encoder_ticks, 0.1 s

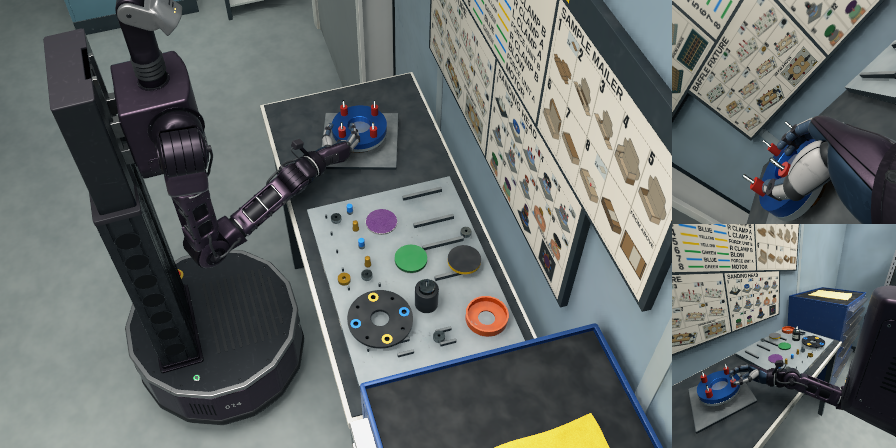R joints -7 2 -21 113 -154 19 -112, 460 51 102, 40 92 0, 92 -40 -5, 41, tips 13 13 105, 20 66 106, 5 66 105, -9 34 55, -18 33 50. Torso joints 590. Base. Camera 129 -1400 1577, 12 61 -78, 96 -28 -7
1971,2076,1806,3332,290,2269,769,41,13,13,105,20,66,106,5,66,105,-9,34,55,-18,33,50,590,0,0,2048

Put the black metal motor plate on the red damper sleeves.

1962,2090,1822,3374,295,2301,780,41,13,13,105,20,66,106,5,66,105,-9,34,55,-18,33,50,590,0,0,2048
